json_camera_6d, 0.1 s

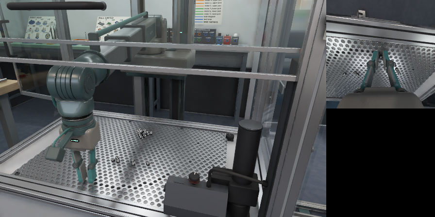R -181 158 548, 0 92 39, -99 -5 11, 11. Camera 382, 0 -92 -39
{"arm": {"position": [-0.181, 0.158, 0.548], "rotation": [-0.124, 0.390, -0.913, -0.992, -0.049, 0.114], "gripper": 0.011}}

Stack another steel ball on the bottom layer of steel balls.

{"arm": {"position": [-0.175, 0.136, 0.552], "rotation": [-0.132, 0.389, -0.912, -0.991, -0.052, 0.122], "gripper": 0.009}}
